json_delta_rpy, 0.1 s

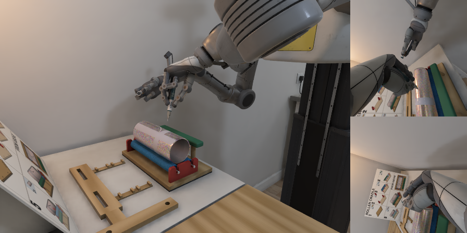R 545 -163 210, 47 88 -5, 73 -42 -53, 4, tips 17 40 134, 26 60 135, 7 60 136, -11 46 60. L 468 -41 197, 34 14 -93, -66 74 -13, 2, tips 17 -41 133, 26 -58 135, 6 -59 136, -11 -47 60. Base. Camera 633 617 351, -25 -93 -28, -97 26 1

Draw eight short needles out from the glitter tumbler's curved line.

{"right": {"grip": 0.00}, "left": {"position": {"x": -0.2, "y": -0.4, "z": 0.5}, "grip": 0.00}}
